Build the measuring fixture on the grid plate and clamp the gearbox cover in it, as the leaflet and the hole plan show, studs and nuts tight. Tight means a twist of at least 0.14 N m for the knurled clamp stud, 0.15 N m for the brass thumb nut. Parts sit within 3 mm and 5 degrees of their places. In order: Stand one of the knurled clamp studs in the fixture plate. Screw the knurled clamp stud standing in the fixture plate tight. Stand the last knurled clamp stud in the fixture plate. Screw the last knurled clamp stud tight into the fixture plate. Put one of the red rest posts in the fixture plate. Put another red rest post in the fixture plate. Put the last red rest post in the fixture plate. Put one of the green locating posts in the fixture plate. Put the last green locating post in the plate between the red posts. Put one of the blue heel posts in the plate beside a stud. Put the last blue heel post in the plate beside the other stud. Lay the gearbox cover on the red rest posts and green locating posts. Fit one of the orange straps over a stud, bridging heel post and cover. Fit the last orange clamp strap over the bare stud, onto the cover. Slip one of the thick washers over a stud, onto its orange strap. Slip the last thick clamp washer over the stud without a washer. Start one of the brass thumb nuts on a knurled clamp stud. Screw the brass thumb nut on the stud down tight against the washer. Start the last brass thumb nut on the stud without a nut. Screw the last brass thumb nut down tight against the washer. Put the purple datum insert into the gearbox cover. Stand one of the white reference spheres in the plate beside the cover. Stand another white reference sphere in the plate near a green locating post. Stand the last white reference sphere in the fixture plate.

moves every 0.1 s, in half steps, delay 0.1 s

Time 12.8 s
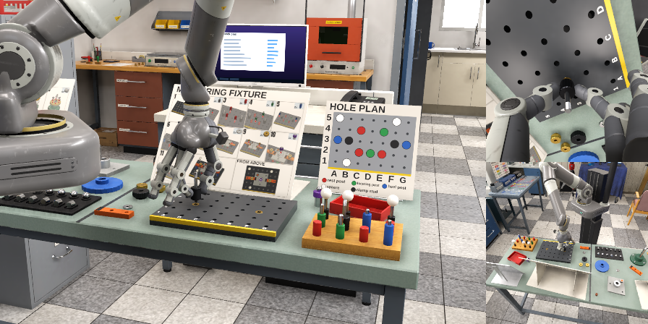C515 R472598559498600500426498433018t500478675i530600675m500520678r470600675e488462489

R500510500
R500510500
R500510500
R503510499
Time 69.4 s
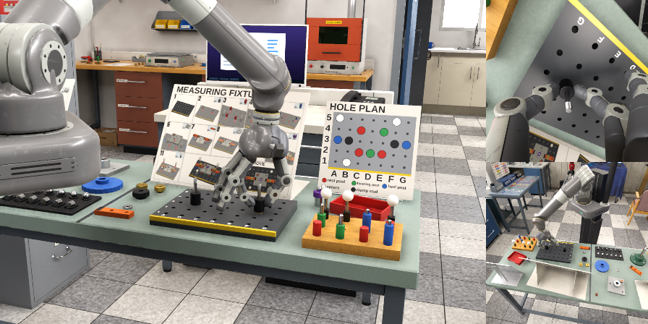C515 R510600547494600498404493474020t500477676i530596676m500520678r470594676e439467545

R499502502500472500500t500497500m500503500
R499502502500448500500m500503500
R500500500500420500500i500502499r500502499
R501500498500398500500t500499499
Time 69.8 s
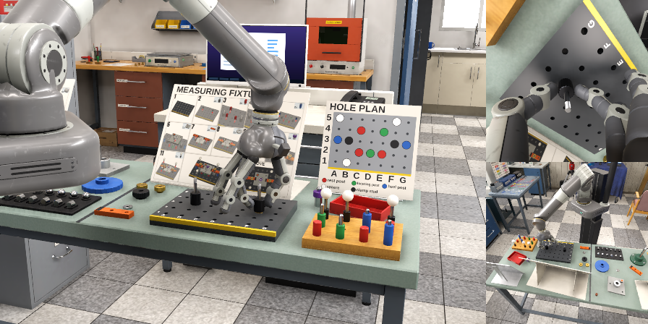C515 R509600547494600497416493447026t500473676i530596676m500523678r470594676e441465543

R500500500500388500500
R500498500500386500500i500510495m500501500r500510495
R500498500500386500500i500517490r500515492
R498498499500386500500i500520487m500501500r500521487
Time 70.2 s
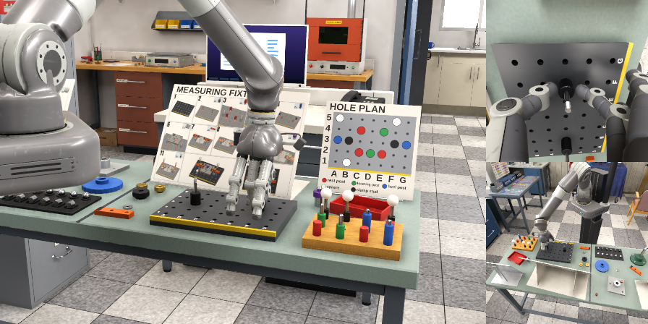C515 R510600547499600493485493401028t500473675i530602673m500524678r470600673e445458536

R498498499500388500500i500517488r500518488
R498498499500388500500i500511491r500514490
R500500500500386500500t500500501i500507494
R500500500500388500500r500504497
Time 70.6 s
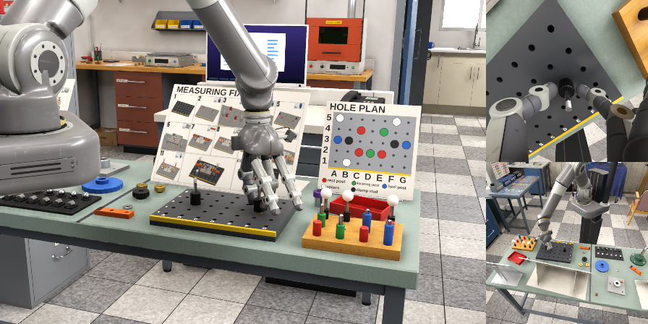C515 R510600547505600495567493426029t500473675i530621660m500525678r470622660e451452527

R501498498500388500500r500502498
R499498497500386500500i500501499
R501500498502388501500
R501500498501388503500
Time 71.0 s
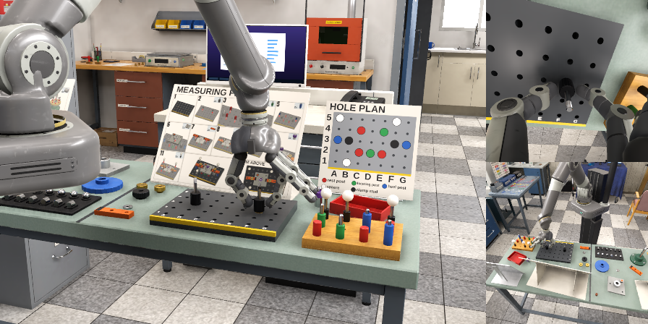C515 R509600547508600500600492504029t500473676i530624657m500525678r470624657e460449516

R501500498499388502500
R500500500500388500500
R500500500502388501500
R501500498502388501500
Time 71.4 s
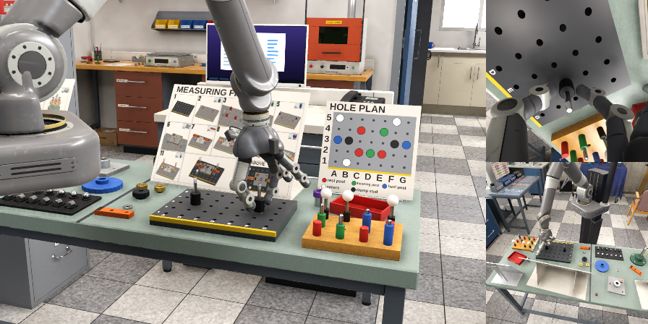C515 R509600548505600505561493579029t500473676i530624657m500525678r470624657e469448504

R502500497500390500500
R501500498499392502500
R500500500499392502500
R500502500502392501500
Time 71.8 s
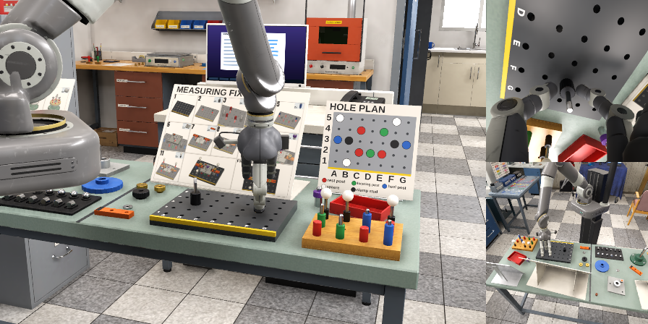C515 R509600547499600506481494598029t500473676i530624657m500525678r470624657e478452494

R500502500502392501500
R500500500500392500500
R502500501500394500500
R500500500500394500500
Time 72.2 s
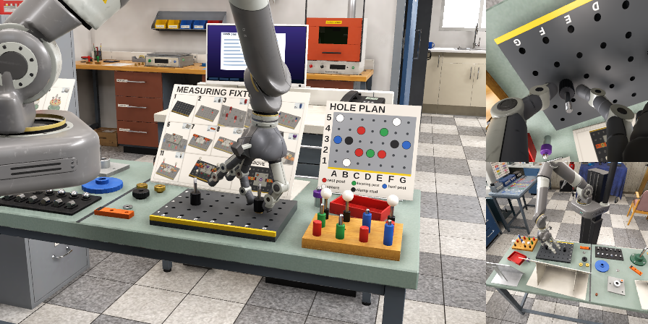C515 R509600547494600504414493551029t500473676i530624657m500525678r470624657e485457487

R500500500500392500500
R499500502500392500500
R499502502500418500500
R501502503500462500500
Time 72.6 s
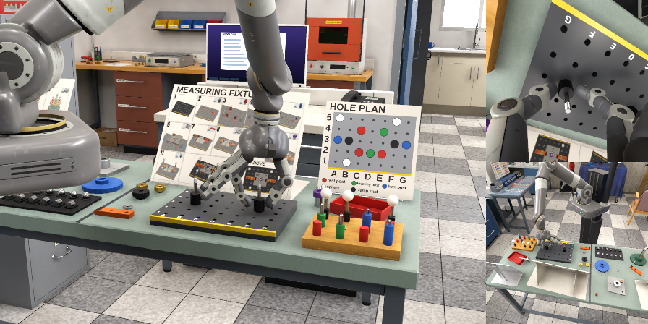C515 R509600547493600499404493473029t500473676i530624657m500525678r470624657e489461484

R500500500500492500500
hold
hold
Rt500506500m500495500
